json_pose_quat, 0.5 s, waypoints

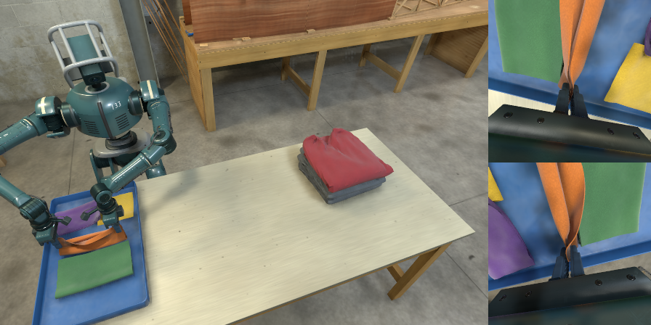R 510 -268 891, 9 0 -100, 100 -1 9, 5. L 514 -43 891, 9 0 -100, -100 0 -9, 6. Base. Camera 1325 220 1938, -67 24 -70, 33 94 0
{"right": {"position": [0.510, -0.268, 0.891], "rotation": [0.032, 0.709, 0.704, 0.030], "gripper": 0.005}, "left": {"position": [0.514, -0.043, 0.891], "rotation": [0.033, -0.705, 0.708, -0.031], "gripper": 0.006}, "base": [0.000, 0.000, 0.000]}

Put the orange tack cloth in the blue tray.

{"right": {"position": [0.508, -0.269, 0.856], "rotation": [0.032, 0.709, 0.704, 0.031], "gripper": 0.006}, "left": {"position": [0.509, -0.041, 0.856], "rotation": [0.032, -0.703, 0.710, -0.031]}}
